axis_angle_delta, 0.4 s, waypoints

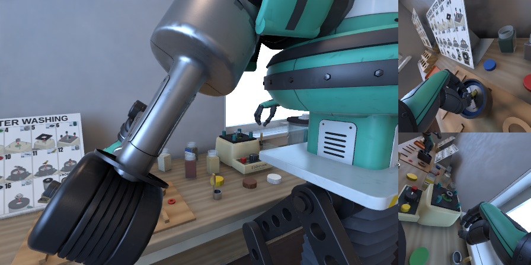R 539 -271 150, 12 24 -96, 42 87 26, 10, tips 15 35 124, 21 59 125, 4 60 125, -12 60 122, -27 62 109. L 360 402 78, 1 0 -100, -41 -91 0, 3, tips 16 -34 124, 16 -59 125, 7 -45 63, -10 -43 56, -22 -42 51. Base. Camera -214 372 343, 90 -36 -24, -38 -92 -3

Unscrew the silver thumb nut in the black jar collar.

right position: 0.0 0.0 0.0; gripper: 1.0; thumb: 0.0 0.0 0.0; index: 0.0 0.0 0.0; middle: 0.0 0.0 0.0; ring: 0.0 0.0 0.0; little: 0.0 0.0 0.0
left position: 0.1 0.0 -0.1; rotation: -0.01 0.02 1.00 12.6; gripper: 0.0; thumb: 0.2 -1.3 -0.4; index: 0.2 1.2 -0.4; middle: 0.0 0.0 0.0; ring: 0.0 0.0 0.0; little: 0.1 0.0 0.0
base: 0.0 0.0 0.0
